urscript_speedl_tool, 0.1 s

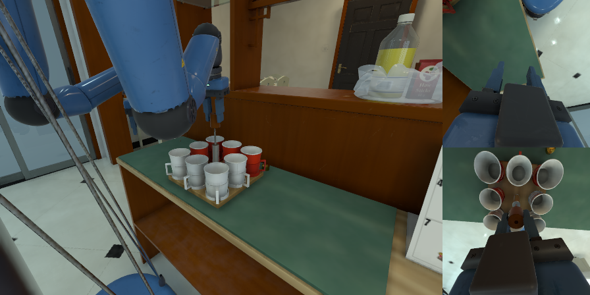R -24 155 632, 6 99 11, 89 0 -45, 31. L -316 236 760, 1 100 0, -98 1 -21, 50. Base. Camera 393, -1 38 92, 100 2 0

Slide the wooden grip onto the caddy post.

speedl(in_tool([-0.007, -0.001, 0.013, 0.00, 0.00, 0.00]), a=5) # right
rq_move(194) # right
speedl(in_tool([0.000, 0.000, 0.000, 0.00, 0.00, 0.00]), a=5) # left
rq_move(119) # left
set_base([0.000, 0.000, 0.00])
